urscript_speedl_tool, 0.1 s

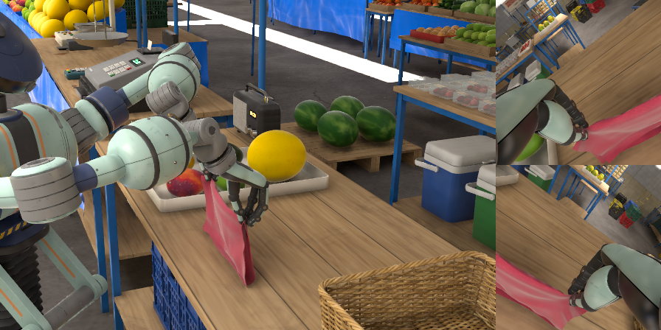R 0 551 1241, -1 100 0, 93 1 36, 0, tips 15 40 125, 23 51 126, 4 50 126, -12 47 122. L -83 543 1463, 0 100 1, -93 0 -36, 0, tips 16 -40 125, 22 -52 126, 4 -48 125, -13 -47 122. Camera 1554, 0 33 94, 100 -1 0

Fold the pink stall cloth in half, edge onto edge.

speedl(in_tool([0.003, -0.002, 0.008, 0.00, 0.00, 0.00]), a=5) # right
rq_move(255) # right
set_thumb([0.000, 0.000, 0.000]) # right
set_index([0.000, 0.000, 0.000]) # right
set_middle([0.000, 0.000, 0.000]) # right
set_ring([0.000, 0.000, 0.000]) # right
speedl(in_tool([0.000, 0.000, 0.000, 0.00, 0.00, 0.00]), a=5) # left
rq_move(254) # left
set_thumb([0.000, 0.000, 0.000]) # left
set_index([0.000, 0.000, 0.000]) # left
set_middle([0.000, 0.000, 0.000]) # left
set_ring([0.000, 0.000, 0.000]) # left
